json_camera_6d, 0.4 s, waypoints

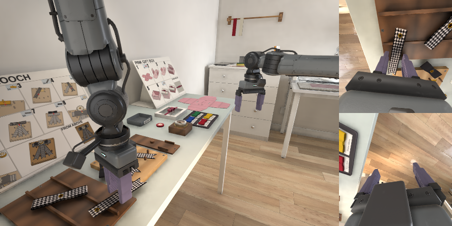R 356 -23 839, 1 94 34, 98 -7 16, 94. L -116 179 429, 0 94 34, -74 -22 63, 37. Base. Camera 344, -1 -94 -34
{"right": {"position": [0.356, -0.023, 0.839], "rotation": [-0.175, -0.337, 0.925, 0.985, -0.069, 0.161], "gripper": 0.094}, "left": {"position": [-0.116, 0.179, 0.429], "rotation": [-0.671, 0.250, -0.698, -0.741, -0.224, 0.633], "gripper": 0.037}, "base": [0.000, 0.000, 0.000]}

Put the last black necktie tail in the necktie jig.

{"right": {"position": [0.356, -0.023, 0.839], "rotation": [-0.175, -0.337, 0.925, 0.985, -0.069, 0.161], "gripper": 0.094}, "left": {"position": [-0.115, 0.184, 0.432], "rotation": [-0.672, 0.250, -0.697, -0.740, -0.224, 0.634], "gripper": 0.034}, "base": [0.000, 0.000, 0.000]}
